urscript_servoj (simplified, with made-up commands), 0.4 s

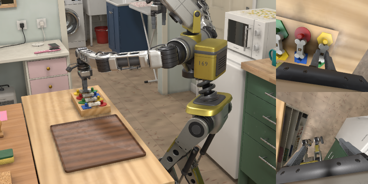R joints 126 57 -90 100 116 -115 49, 378 -278 346, 0 0 -100, 0 -100 0, 110. L joints 82 23 -84 55 -98 87 83, 584 192 56, 0 0 -100, 79 -61 0, 17. Torso joints 367. Base. Camera -745 1698 800, 51 -78 -36, -84 -54 -3
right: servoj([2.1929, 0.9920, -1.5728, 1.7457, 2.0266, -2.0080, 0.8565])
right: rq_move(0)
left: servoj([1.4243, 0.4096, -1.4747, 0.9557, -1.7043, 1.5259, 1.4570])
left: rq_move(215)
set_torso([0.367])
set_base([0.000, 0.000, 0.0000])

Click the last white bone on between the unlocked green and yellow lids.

left: rq_move(182)
